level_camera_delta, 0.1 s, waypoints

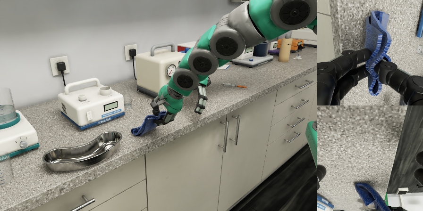R 103 416 932, -38 86 -33, 64 0 -76, 110, tips 0 -64 145, 12 63 147, -12 63 146. L -11 394 780, -38 80 46, -52 -59 61, 0, tips 0 9 146, 12 -6 147, -12 -5 148. Camera 473, -1 41 91, 100 2 0

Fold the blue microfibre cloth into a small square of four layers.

R501500500500500500501t500499500m500500500 L485481518482500486501t500474485i500520490m500521488
